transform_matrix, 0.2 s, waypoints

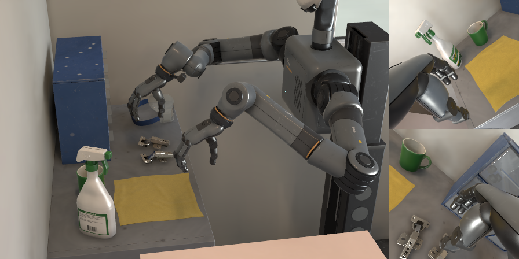R 599 -54 156, 0 0 -100, 100 3 0, 61, tips 17 7 124, 27 84 125, 6 85 125, -16 85 121. L 502 337 202, -1 0 -100, -100 2 1, 62, tips 17 -6 124, 27 -84 125, 6 -85 125, -16 -84 121. Camera 739 1724 1054, -14 -87 -47, -99 16 0
right matrix: -0.032 0.999 -0.003 0.599 0.999 0.032 -0.003 -0.054 -0.002 -0.003 -1.000 0.156; gripper: 0.061; thumb: 0.017 0.007 0.124; index: 0.027 0.084 0.125; middle: 0.006 0.085 0.125; ring: -0.016 0.085 0.121
left matrix: -0.015 -1.000 -0.009 0.502 -1.000 0.015 0.003 0.337 -0.002 0.009 -1.000 0.202; gripper: 0.062; thumb: 0.017 -0.006 0.124; index: 0.027 -0.084 0.125; middle: 0.006 -0.085 0.125; ring: -0.016 -0.084 0.121

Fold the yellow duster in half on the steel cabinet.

right matrix: 0.000 1.000 -0.001 0.599 1.000 0.000 0.000 0.003 0.000 -0.001 -1.000 0.142; gripper: 0.047; thumb: 0.017 0.015 0.124; index: 0.026 0.077 0.125; middle: 0.006 0.077 0.125; ring: -0.016 0.078 0.121
left matrix: -0.001 -1.000 -0.001 0.544 -1.000 0.001 0.000 0.318 0.000 0.001 -1.000 0.175; gripper: 0.042; thumb: 0.017 -0.021 0.123; index: 0.025 -0.072 0.124; middle: 0.006 -0.076 0.124; ring: -0.016 -0.078 0.121
